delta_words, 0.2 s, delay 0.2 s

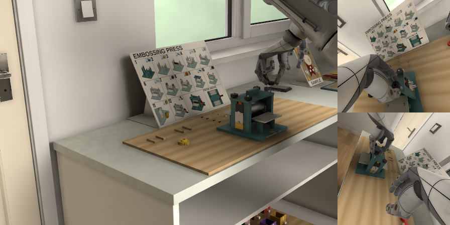R 460 325 1646, -1 100 0, -97 -1 -24, 29, tips 15 28 134, 25 73 135, 7 73 135, -11 43 71. L 342 341 1471, 0 100 0, 90 0 -44, 17, tips 16 -35 134, 26 -67 135, 7 -67 135, -11 -46 60. Base. Camera 1281, -1 29 96, 100 3 0

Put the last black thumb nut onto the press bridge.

R right 0 close 1t500500500i500500500m500500500r500500500 L left 1 down 7 away 1 tipaway 1 tipleft 1 close 15t500488496i499506498m500504498r500500500 B500500500
